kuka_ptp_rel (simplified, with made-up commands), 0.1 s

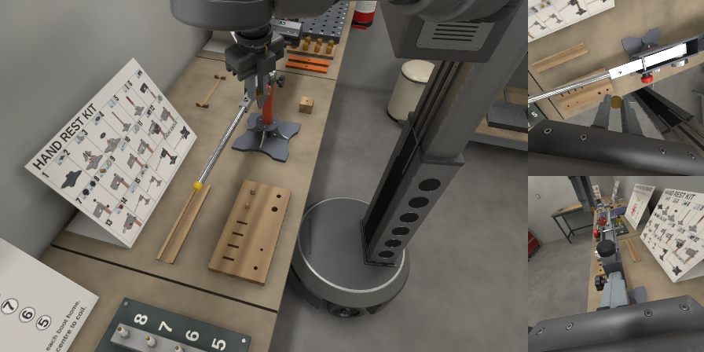R joints 42 49 -80 127 -16 -14 -129, 383 -53 264, 22 88 -42, 97 -24 0, 0. L joints 101 33 -104 132 -70 2 142, 397 176 329, -2 -13 -99, -71 -70 11, 18. Torso joints 940. Base. Camera 329 781 771, 5 -64 -77, -100 -9 1

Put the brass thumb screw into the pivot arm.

R: PTP_REL {A1 0.32, A2 0.12, A3 0.09, A4 0.38, A5 -0.24, A6 -0.16, A7 0.47}
R: GRIP(0.1)
L: PTP_REL {A1 1.00, A2 -3.51, A3 -1.11, A4 -2.47, A5 -0.51, A6 0.75, A7 0.92}
L: GRIP(13.5)
SET_torso({t1 -3.0})
